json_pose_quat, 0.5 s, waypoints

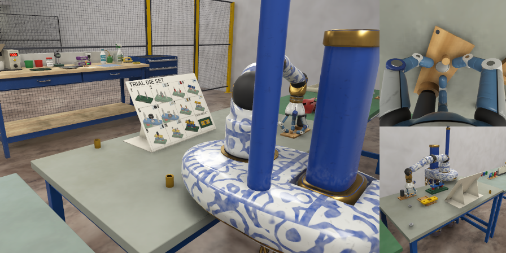R 204 -624 7, 0 0 -100, 99 -12 0, 40, tips 0 -28 133, 24 14 132, -24 14 132. Base. Camera -336 666 442, 65 -69 -30, -73 -69 1
{"arm": {"position": [0.204, -0.624, 0.007], "rotation": [0.002, -0.747, -0.665, 0.000], "gripper": 0.040, "thumb": [0.000, -0.028, 0.133], "index": [0.024, 0.014, 0.132], "middle": [-0.024, 0.014, 0.132]}, "base": [0.000, 0.000, 0.000]}

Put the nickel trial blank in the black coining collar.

{"arm": {"position": [0.204, -0.624, 0.006], "rotation": [0.004, -0.747, -0.665, 0.000], "gripper": 0.026, "thumb": [0.000, -0.022, 0.133], "index": [0.018, 0.011, 0.132], "middle": [-0.018, 0.011, 0.132]}}
